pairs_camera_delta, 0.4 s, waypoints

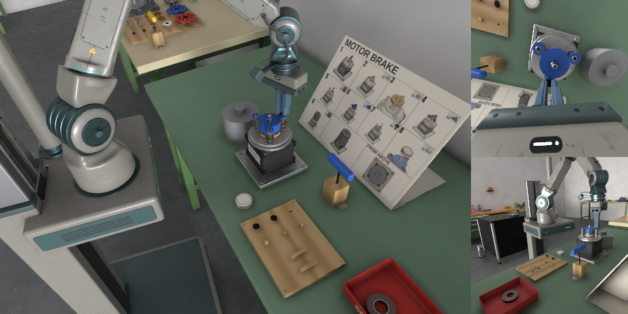R 126 -127 913, 8 71 70, -70 -46 55, 8. Base. Camera 737, -8 -71 -70

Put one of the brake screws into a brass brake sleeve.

position x=+0 y=+0 z=+0 rotation rx=+1.1 ry=+12.0 rz=+11.6 grip=-7 | base forward=+0 left=+0 turn_left=+0.0
